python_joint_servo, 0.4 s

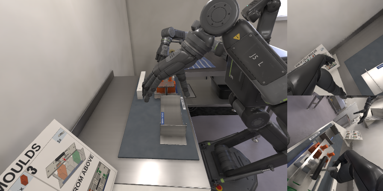R joints 108 57 -84 101 116 -66 -50, 488 -180 174, 32 2 -95, 1 100 3, 2, tips 15 35 124, 16 57 126, 6 45 64, -10 42 58, -21 42 52. L joints 115 63 -65 92 83 -100 26, 479 380 302, 0 0 -100, -100 0 0, 96, tips 15 12 123, 21 -106 124, 4 -106 125, -13 -107 122, -28 -104 102. Torso joints 252. Base. Camera 501 747 534, 11 -84 -54, -99 -8 -8
right.servo_j([1.883, 0.990, -1.466, 1.766, 2.024, -1.147, -0.875])
right.gripper.move(0.002)
right.move_thumb(0.015, 0.035, 0.124)
right.move_index(0.016, 0.057, 0.126)
right.move_middle(0.006, 0.045, 0.064)
right.move_ring(-0.010, 0.042, 0.058)
right.move_little(-0.021, 0.042, 0.052)
left.servo_j([1.999, 1.108, -1.141, 1.604, 1.444, -1.741, 0.458])
left.gripper.move(0.096)
left.move_thumb(0.015, 0.012, 0.123)
left.move_index(0.021, -0.106, 0.124)
left.move_middle(0.004, -0.106, 0.125)
left.move_ring(-0.013, -0.107, 0.122)
left.move_little(-0.028, -0.104, 0.102)
torso.move(0.252)
base.move(0.000, 0.000, 0.000)

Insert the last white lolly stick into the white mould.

right.servo_j([1.823, 1.011, -1.478, 1.801, 1.988, -1.093, -0.889])
right.gripper.move(0.000)
right.move_thumb(0.015, 0.043, 0.122)
right.move_index(0.017, 0.049, 0.123)
right.move_ring(-0.010, 0.041, 0.058)
right.move_little(-0.021, 0.041, 0.053)
